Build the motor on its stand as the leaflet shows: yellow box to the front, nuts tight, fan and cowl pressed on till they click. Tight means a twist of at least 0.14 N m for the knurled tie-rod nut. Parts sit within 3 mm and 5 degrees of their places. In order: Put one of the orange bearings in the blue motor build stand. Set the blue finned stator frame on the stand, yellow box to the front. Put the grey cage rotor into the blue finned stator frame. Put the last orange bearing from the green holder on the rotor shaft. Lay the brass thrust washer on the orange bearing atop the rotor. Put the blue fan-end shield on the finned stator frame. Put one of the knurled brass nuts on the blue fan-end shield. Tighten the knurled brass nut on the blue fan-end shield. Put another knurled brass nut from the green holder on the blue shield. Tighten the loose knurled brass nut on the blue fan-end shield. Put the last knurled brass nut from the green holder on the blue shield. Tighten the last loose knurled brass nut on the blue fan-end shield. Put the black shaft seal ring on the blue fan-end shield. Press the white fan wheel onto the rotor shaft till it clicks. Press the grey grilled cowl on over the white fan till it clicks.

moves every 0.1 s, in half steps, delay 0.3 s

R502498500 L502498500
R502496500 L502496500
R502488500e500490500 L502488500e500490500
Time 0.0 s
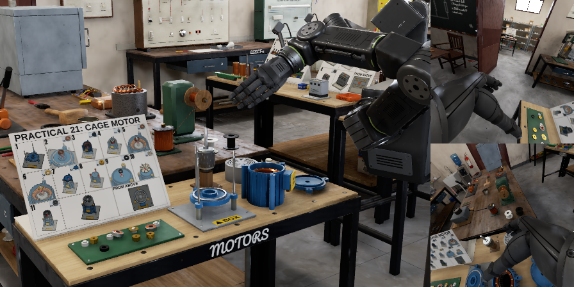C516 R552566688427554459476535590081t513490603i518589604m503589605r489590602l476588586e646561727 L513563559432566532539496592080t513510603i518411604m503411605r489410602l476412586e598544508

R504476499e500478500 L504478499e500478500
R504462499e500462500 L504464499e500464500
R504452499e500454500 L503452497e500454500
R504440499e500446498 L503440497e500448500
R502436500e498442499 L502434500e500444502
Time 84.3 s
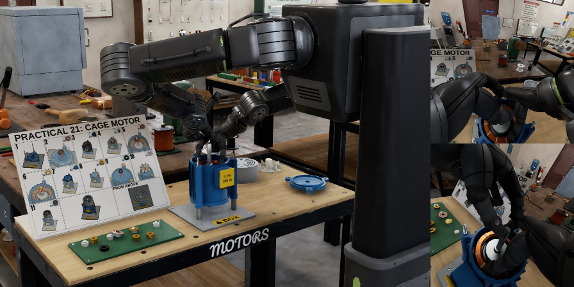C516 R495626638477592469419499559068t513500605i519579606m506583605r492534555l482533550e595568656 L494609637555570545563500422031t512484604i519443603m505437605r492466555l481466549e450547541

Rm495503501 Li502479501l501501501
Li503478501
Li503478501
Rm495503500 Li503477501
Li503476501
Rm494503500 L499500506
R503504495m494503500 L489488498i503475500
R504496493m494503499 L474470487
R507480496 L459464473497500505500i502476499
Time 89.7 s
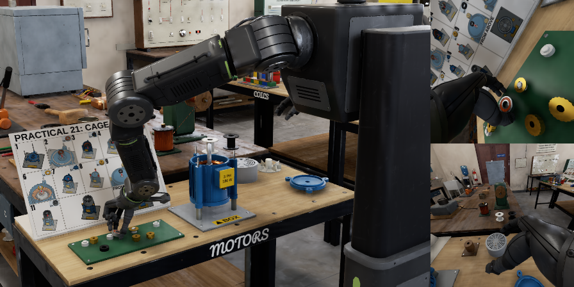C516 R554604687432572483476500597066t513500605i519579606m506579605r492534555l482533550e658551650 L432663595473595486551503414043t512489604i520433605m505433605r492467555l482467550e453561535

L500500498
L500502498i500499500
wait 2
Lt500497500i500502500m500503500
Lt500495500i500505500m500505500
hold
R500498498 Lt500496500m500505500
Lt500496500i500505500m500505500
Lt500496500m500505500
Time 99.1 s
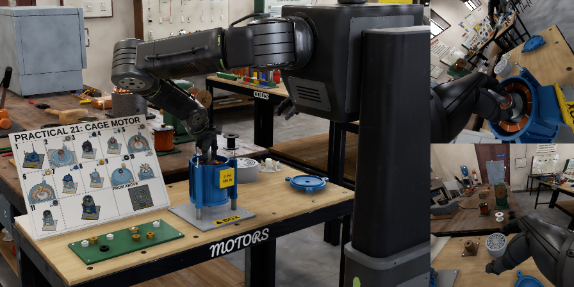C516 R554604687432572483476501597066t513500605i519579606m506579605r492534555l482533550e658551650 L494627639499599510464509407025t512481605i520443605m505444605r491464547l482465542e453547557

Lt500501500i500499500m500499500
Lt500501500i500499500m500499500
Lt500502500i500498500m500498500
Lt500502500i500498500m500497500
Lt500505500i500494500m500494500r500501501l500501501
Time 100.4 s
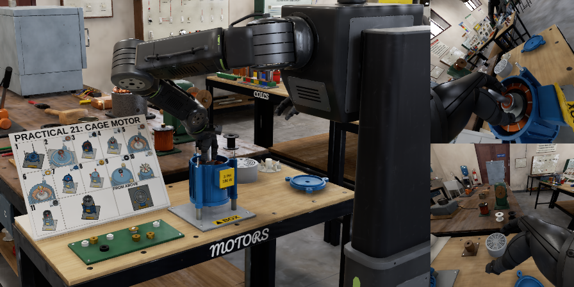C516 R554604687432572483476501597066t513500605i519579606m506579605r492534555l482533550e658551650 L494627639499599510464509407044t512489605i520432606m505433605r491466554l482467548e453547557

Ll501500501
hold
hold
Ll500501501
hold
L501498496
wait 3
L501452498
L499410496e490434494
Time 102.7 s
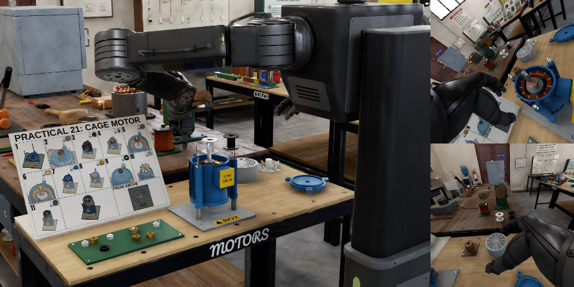C516 R554604687432572483476501597066t513500605i519579606m506579605r492534555l482533550e658551650 L474610624499600506508506401044t513489605i520432606m505433605r491466555l482468550e448539533

L430510445495450497500
L432508448498454499500
L452506462498468500500
L475502479498484500500
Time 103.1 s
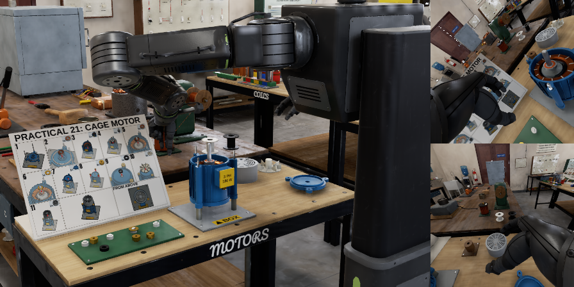C516 R554604687432572483476501597066t513500605i519579606m506579605r492534555l482533550e658551650 L462612615499600504536504407044t513489605i520432606m505433605r491466555l482468550e449540524

hold
L501498498500498500500
L502498500
hold
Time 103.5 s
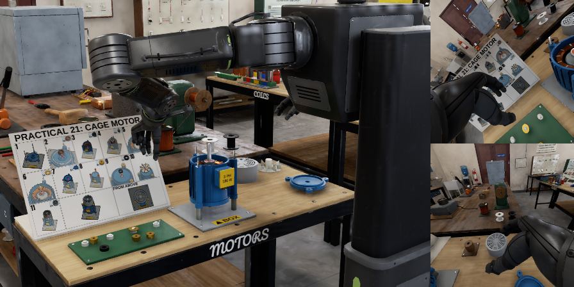C516 R554604687432572483476500597066t513500605i519579606m506579605r492534555l482533550e658551650 L455613609499600502552503415044t513489605i520432606m505433605r491466555l482468550e449540520

hold
Li499499500
Lt500505501i498494501m499508498
Lt500513500i496486500m499524483
Lt500518499i495483499m500529466
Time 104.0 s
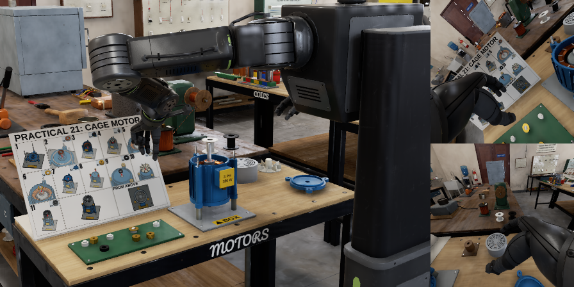C516 R554604687432572483476501597066t513500605i519579606m506579605r492534555l482533550e658551650 L455613609499600503552503415044t513489605i520432606m505433605r491466555l482468550e449540520

Lt500516498i495486497m501518467
Lm501507479
Lm500501491
Lm500501495
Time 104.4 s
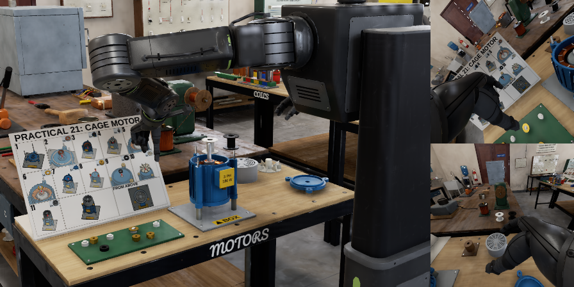C516 R554604687432572483476501597066t513500605i519579606m506579605r492534555l482533550e658551650 L455613609499600503552503415056t513507604i515414605m505462573r491466555l482468550e449540520

Lm500500497
hold
L494516493t500492501i499510500
L480548484t500488497i499516492e500510502
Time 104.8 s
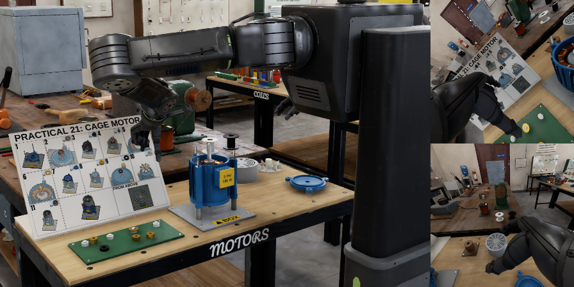C516 R554604687432572483476501597066t513500605i519579606m506579605r492534555l482533550e658551650 L455613609499600503552503415061t513511603i513411604m505464563r491466555l482468550e449540520

L465582475t500486491i500516487e501518504
L458600469t500488487i501511489
L455606465t500490490
L455606465i500503499
L457602467i500503500
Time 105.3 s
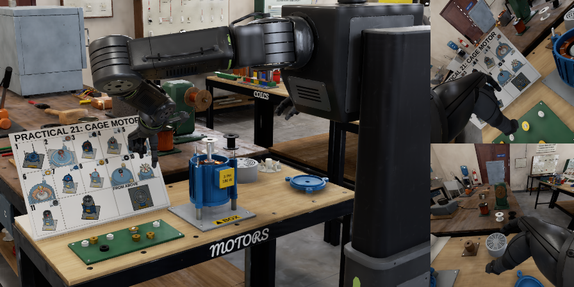C516 R554604687432572483476501597066t513500605i519579606m506579605r492534555l482533550e658551650 L451621607499600503552503415036t513496598i513430594m505464563r491466555l482468550e450543520

L465596471t500498499i500501499
L475586479t500496499i500503499m500500499r500500499l500499499
L487576487t500499500i500501500r501500500l500499500
L494558493t500499500i500502500r501500500
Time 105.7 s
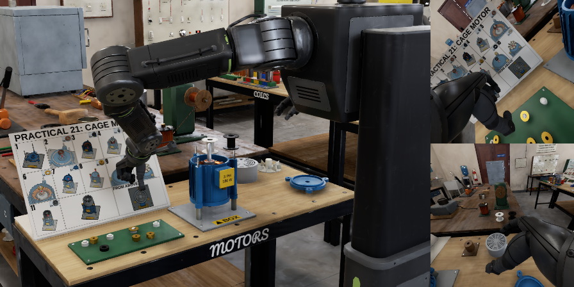C516 R554604687432572483476501597066t513500605i519579606m506579605r492534555l482533550e658551650 L443639602499600502552502415026t513488591i513435592m505464563r491466555l482468550e450550522

Lt501496499i501505499m500500498r500500499l501500499
L501512498t500501500i500501500m500500501r499500500l501500500
Lt500501501i499498501m500500501
Li499497501r500500501
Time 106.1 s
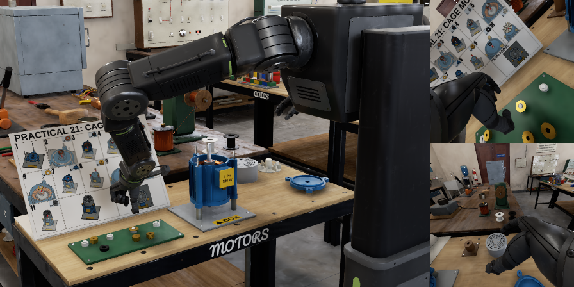C516 R554604687432572483476501597066t513500605i519579606m506579605r492534555l482533550e658551650 L440652600499600502552503415023t513486590i514437591m505464562r492466555l482467550e452556525

hold
hold
L505514503
L508530506t500500499e505518521
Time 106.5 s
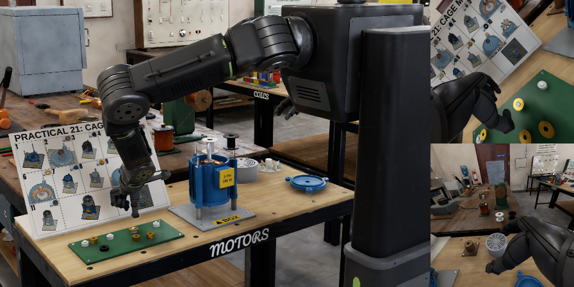C516 R554604687432572483476501597066t513500605i519579606m506579605r492534555l482533550e658551650 L441653599499600503552503415023t513486591i513436592m505464562r492466555l482467550e452557525

L510542508
L510544508
L507542504
L506538501500502502500
L504530499
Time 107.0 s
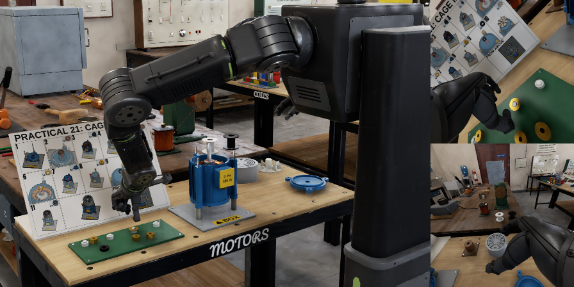C516 R554604687432572483476501597066t513500605i519579606m506579605r492534555l482533550e658551650 L442658601499600503552503415023t513486590i513436592m505464562r492466556l482467550e453561528

L501522498
L501512498
L501506498
hold
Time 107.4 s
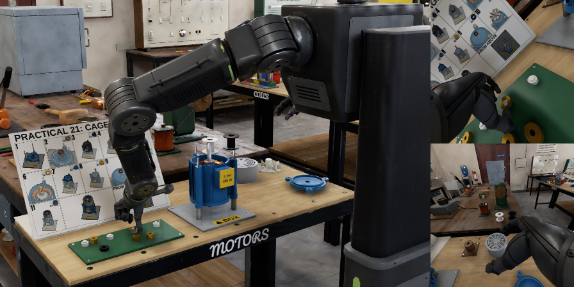C516 R554604687432572483476501597066t513500605i519579606m506579605r492534555l482533550e658551650 L442664601498600503552503414023t513486590i513436592m505464562r492466556l482467550e455565530

hold
hold
Lt501496500i501505500
hold
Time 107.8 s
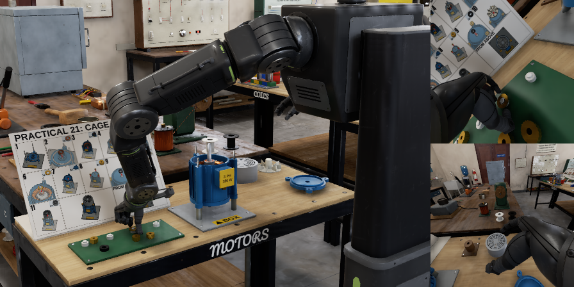C516 R554604687432572483476501597066t513500605i519579606m506579605r492534555l482533550e658551650 L442665601498600503552503414023t513486590i513436592m505464562r492466556l482467550e455566530

Li501505500
Lt500498500i500505500
Lt500498500i500505500
Lt500497500i500505500
Lt500497500
